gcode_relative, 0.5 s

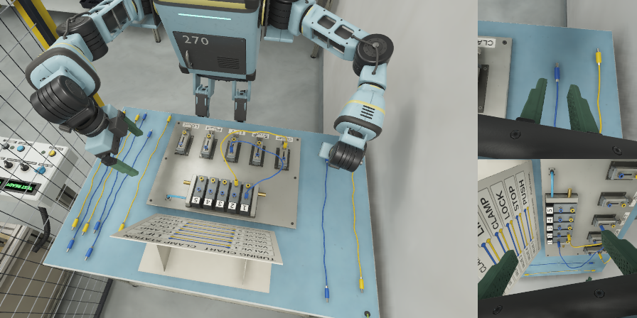R 622 -83 338, -9 36 -93, -97 -24 1, 110. L 403 487 129, -59 11 -80, 20 98 -1, 28. Base. Camera 944 226 911, -51 -7 -86, -15 99 1

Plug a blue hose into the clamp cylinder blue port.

T2 G91 G1 X-24.9 Y18.9 Z-59.9 A1.3 B6.8 C9.6 S28.4
